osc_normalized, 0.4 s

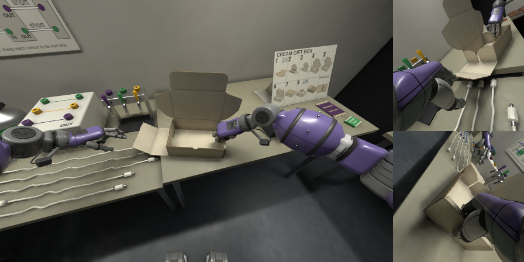R 511 -120 44, 29 -2 -96, 3 100 -1, 5, tips 15 41 124, 23 61 124, 6 60 124, -10 44 55. L 454 345 69, 10 -28 -96, -74 62 -26, 52, tips 15 -39 125, 21 -106 124, 4 -107 125, -9 -30 77. Base. Head 0 50. Camera 157 0 521, 65 0 -76, 0 -100 0

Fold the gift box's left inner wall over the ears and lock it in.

[0.000, 0.000, 0.000, 0.000, 0.000, 0.000, 1.00, 0.000, -0.013, 0.007, 0.002, 0.008, 0.001, -0.001, 0.007, 0.001, 0.000, 0.000, 0.000, 0.098, -0.054, -0.255, -0.001, 0.010, -0.050, -0.09, 0.000, 0.000, 0.000, 0.000, 0.000, 0.000, 0.000, 0.000, 0.000, 0.000, 0.000, 0.000, 0.000, 0.000, 0.000, 0.000, 0.000]
